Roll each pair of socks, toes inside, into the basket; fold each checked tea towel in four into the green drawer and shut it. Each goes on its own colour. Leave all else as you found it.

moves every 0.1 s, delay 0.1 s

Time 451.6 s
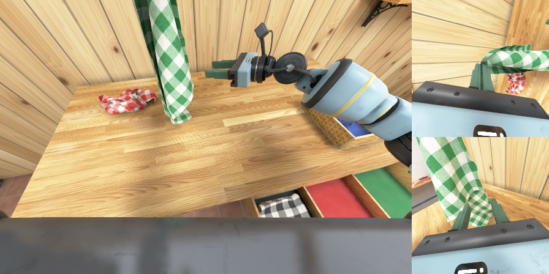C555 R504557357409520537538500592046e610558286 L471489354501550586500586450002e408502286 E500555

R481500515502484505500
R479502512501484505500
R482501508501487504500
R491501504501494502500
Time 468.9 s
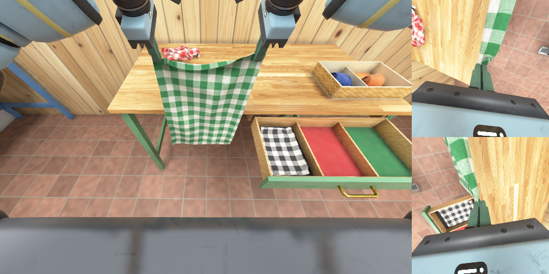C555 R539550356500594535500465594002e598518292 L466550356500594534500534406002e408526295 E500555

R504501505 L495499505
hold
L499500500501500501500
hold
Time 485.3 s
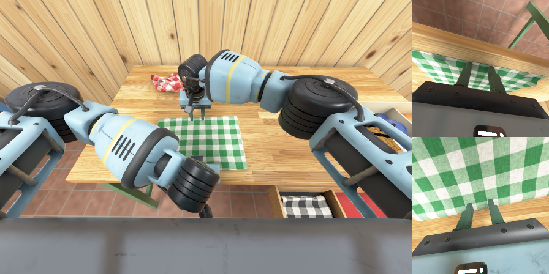C555 R493610351499600504400499496034e553547300 L496609295498588548400500497036e427550300 E500555

R500503500 L500502501
R500503500 L500502501
R500503500 L500502502
R500504500 L500502502
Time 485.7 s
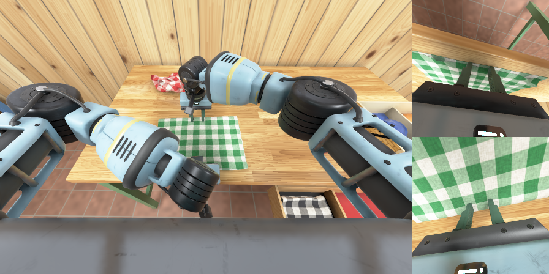C555 R493611351499600504400499496034e553547300 L496610295498588548400500498036e427550300 E500555

L500503501
R500503500500500500496 L500503501500500500496
hold
hold
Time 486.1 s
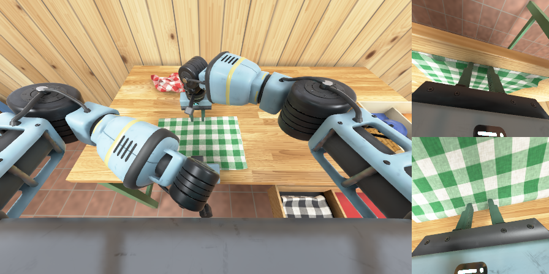C555 R493611351499600505400499496034e553547301 L496610296498588548400499497032e427550300 E500555

R500504500
L500502501
R500503500
R500503500499500500497 L500502501500500500496
R500503500499500500497 L500503501
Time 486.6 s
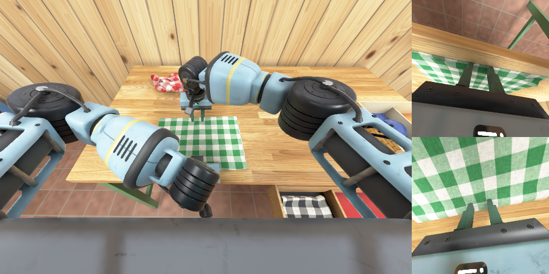C555 R493611351499600505400499496030e553547301 L496610296498588548400499498032e427550300 E500555

R499503500500500500500
hold
R500504500500500500496 L500502501500500499496
hold
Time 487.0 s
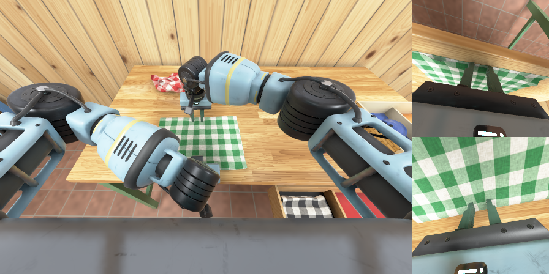C555 R493611351499600504400500496027e553547301 L496610296498587548400499498028e428550300 E500555

R500503500 L500503500499500500500
hold
R500503500500500500496 L500503501500500500497
hold
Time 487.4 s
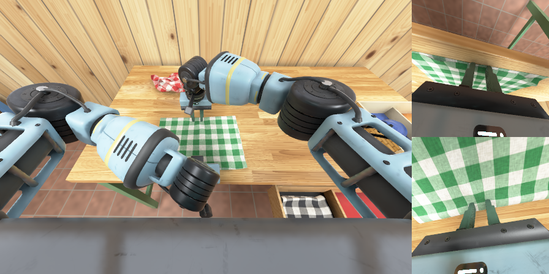C555 R493611351499600504400500496024e553547300 L496610296498588548400499497024e427550300 E500555

hold
R500504500 L500502500
R500504500500500500496 L500502500499500499496
R500503500 L501503501
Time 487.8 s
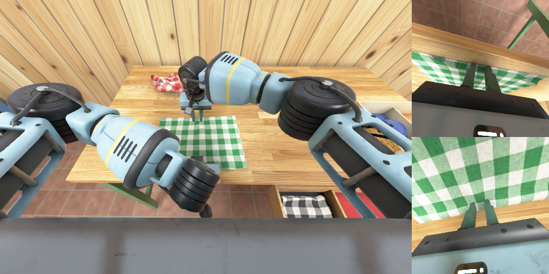C555 R493611351499600505400500496017e553547301 L496610296498587549400499497018e428550300 E500555

hold
hold
R500504500499500500497 L500502500500500500496
R500504500499500500497
R500503500500500500500 L500503501
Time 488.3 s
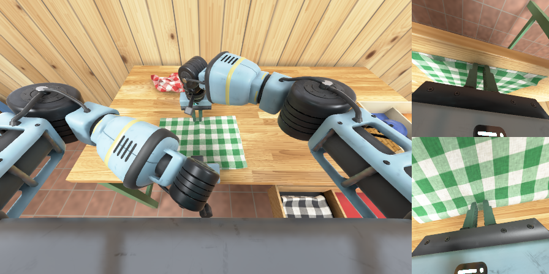C555 R493611351499600504400500496014e553547300 L496610296498588548400499497014e427550300 E500555

hold
R500503500500500500496 L500503501499500500497
hold
R500504500
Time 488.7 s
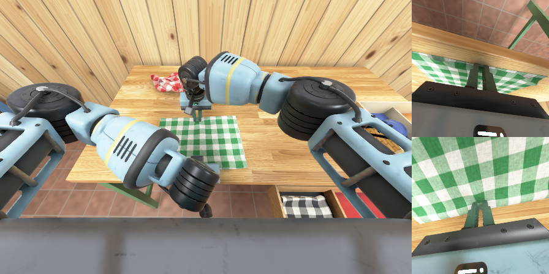C555 R493611351499600504400500496011e553547301 L496610296498588548400499497011e427550300 E500555

L500502501
R500503500500500500497 L500502501500500500497
hold
R500504501500500500503 L500503501
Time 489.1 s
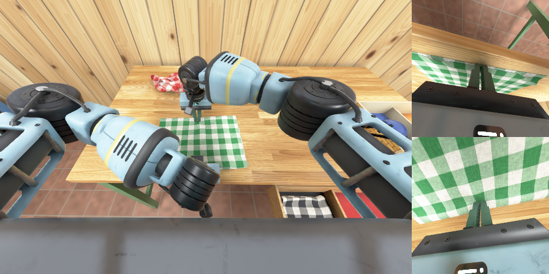C555 R493611351499600505400499496006e553547300 L496610296498588548400499497006e427550300 E500555

hold
R500503500500500500497 L500503500500500500497
hold
L500503501499500500507
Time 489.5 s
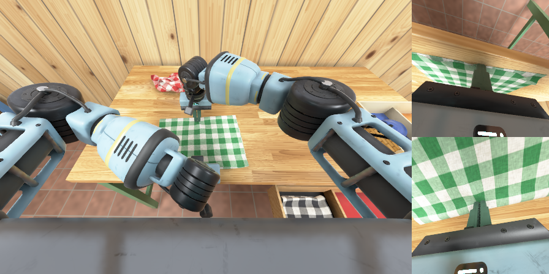C555 R493611351499600505400499496000e553547300 L496610296498587549400499497000e428550300 E500555

R500504500500500500507
hold
hold
R500503500499500500495 L501502500500500499495
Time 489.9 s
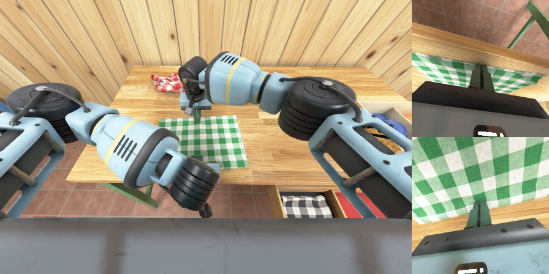C555 R493611351499600505400500496004e553547301 L496610296498588548400499497003e427550300 E500555

hold
L500503501
R500504500
hold
hold
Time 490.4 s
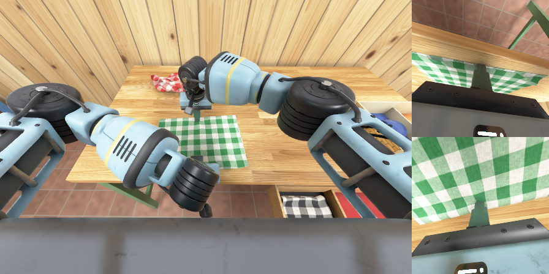C555 R493611351499600504400500496000e553547300 L496610296499588548400500497000e427550300 E500555

hold
R500503500
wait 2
R500499500 L500501501
R500496500500500500514 L500500501500500500514
R500494499500500500509 L500498501500500500509
R500493498499500500519 L500497501500500500517
R500495497 L500498501499500500500
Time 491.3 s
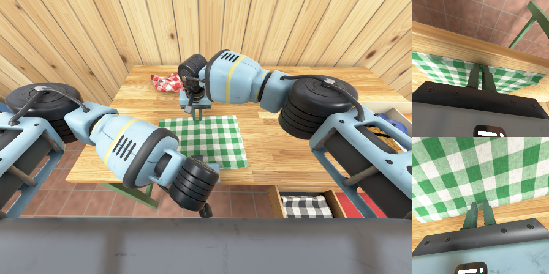C555 R493609350499600504400500496008e553547300 L496610296499588548400500497008e427550300 E500555

R500498496499500500523 L500500501499500500517
R501500495 L500500501499500500500
R501501495500500500534 L501501501498500500510
R500501495 L501501502
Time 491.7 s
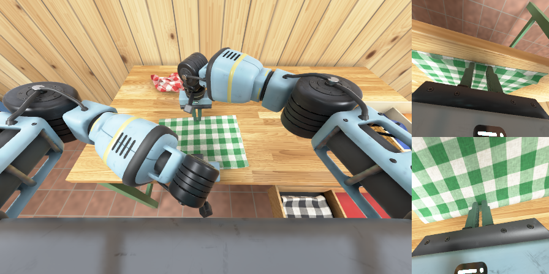C555 R493608348499600503400500496009e554546301 L496609296499588547400500497035e427550300 E500555

R499501495499500500500 L500501502499500500500
hold
R499500498
R500500499
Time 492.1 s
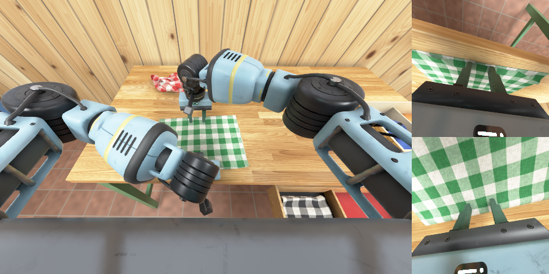C555 R493608347499600502400500496042e555546301 L497610297499589545400500497038e426550300 E500555

hold
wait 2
L501499500
R501501500 L503498500
R502503500 L504498500
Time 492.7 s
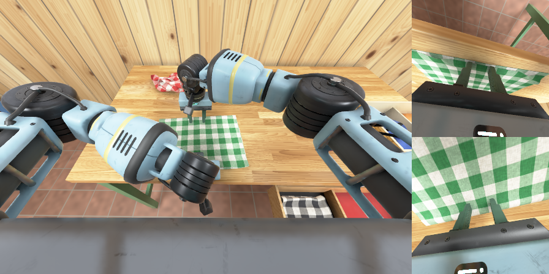C555 R493608347499600502400500496042e555546301 L497609297499589545400500497038e426550300 E500555

R502505501 L504500500
R501504501
hold
hold
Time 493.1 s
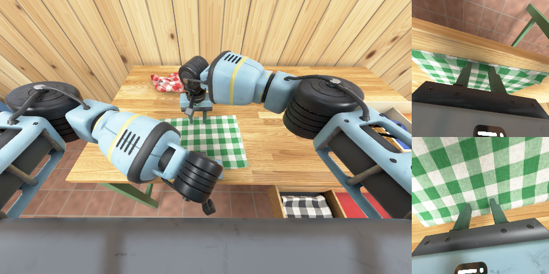C555 R494610347499600502400500496042e556547301 L498609297499589545400500497038e428550300 E500555

hold
R500501500 L500501500
R500503500 L500502501
R500504500 L500503502
R500504500 L500503502
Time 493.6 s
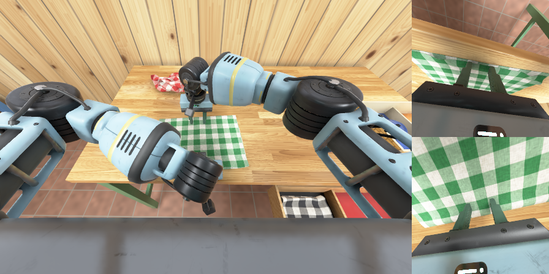C555 R494611347499600502400500496042e556547301 L498610297499589545400500497038e428550300 E500555

R500504500 L500503501
R500505500500500499496 L500504501499500500497
hold
L499503501
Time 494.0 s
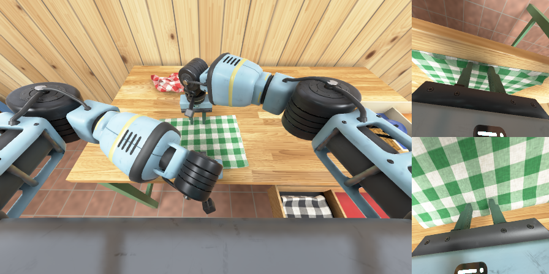C555 R494611347500600502400500496038e555547301 L498610298499589545400500497035e428550301 E500555

hold
R501504500500500500496 L499503501500500500496
hold
R501504500499500500497 L500504501500500500497
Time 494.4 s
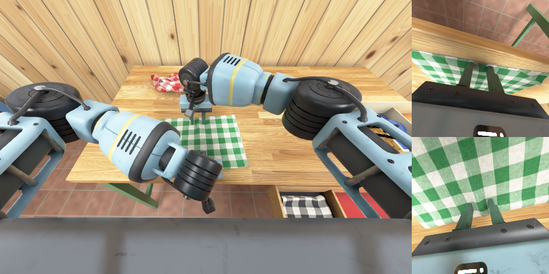C555 R494611347500600502400500496035e556547301 L498610298499589545400500498031e427550300 E500555

hold
R500504500500500500496 L500503501499500500497
hold
R500505500500500499496 L500503500500500500496
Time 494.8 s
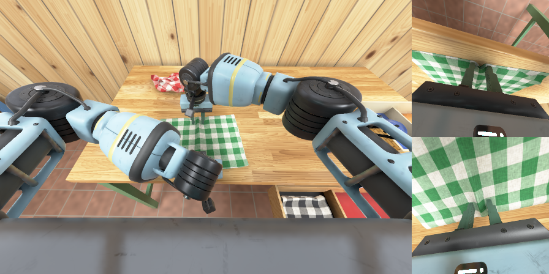C555 R494611347499600502400499496028e556547301 L498610298499589545400500498025e427550300 E500555

hold
R500504500500500500496 L499504501499500500497
hold
R501504500500500500496 L499504500500500500497
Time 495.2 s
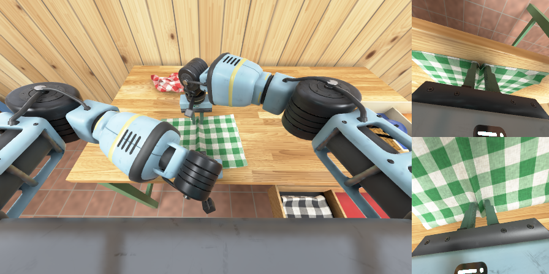C555 R493611347500600502400500496021e555547301 L498610298499589545400500498019e427550300 E500555

hold
R501504501499500500496 L500504500499500501496
hold
R500505500500500499496 L500504500499500500497
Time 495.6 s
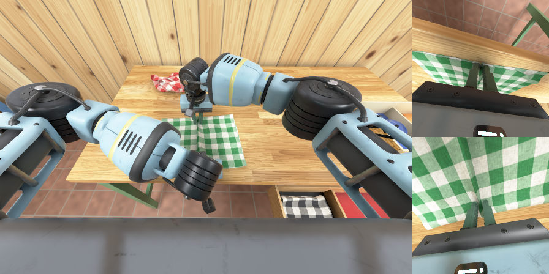C555 R494611347499600502400499496014e556547301 L498610298498589545400499497012e428550301 E500555

hold
R500504500500500500497 L499503500500500500497
hold
R501504500500500500497 L499504501499500500504
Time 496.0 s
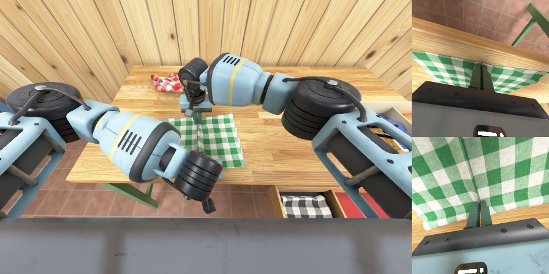C555 R494611347500600502400500496005e555547301 L498610298499589546400500497003e428550300 E500555

hold
L499504500499500500495
R500505500
hold
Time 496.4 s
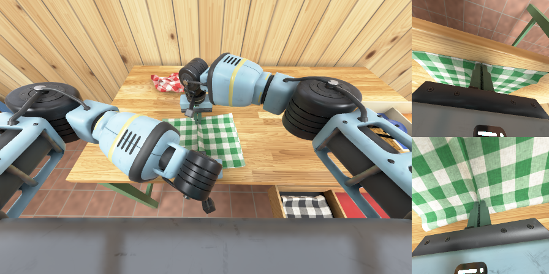C555 R494611347500600502400500496002e556547301 L498610298499589545400500498002e427550300 E500555

R500504500
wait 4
R501494500 L499494500498500501500
R501484499 L499484500496500501500
R501477499 L499477501496499500500
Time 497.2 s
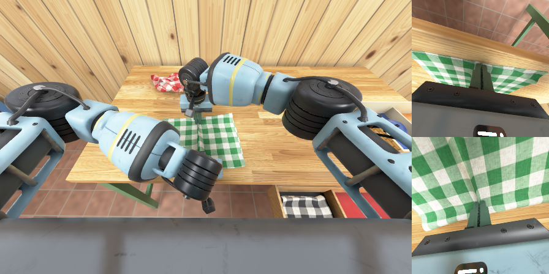C555 R494610347500600502400500496002e556547301 L498609297498590544400499498002e427549300 E500555

R501475498501500500500 L499477500496499500500
R500475499 L500477500496499500500
R500476500 L499477499496499500500
R499477501500499500500 L499477499496499500500
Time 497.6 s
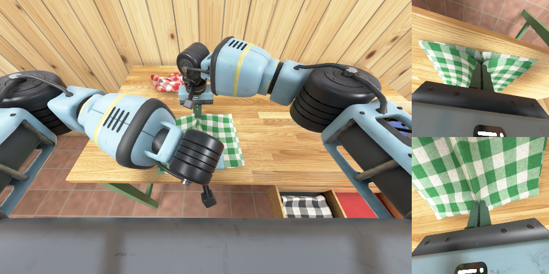C555 R494600346500600503400500496002e558541301 L498599298498592539400499497002e425544300 E500555

R499477501 L499477499496500500500
R499477501 L500477500496500500500
R499477501 L500477500496499500500
R500477501 L500477500496499500500
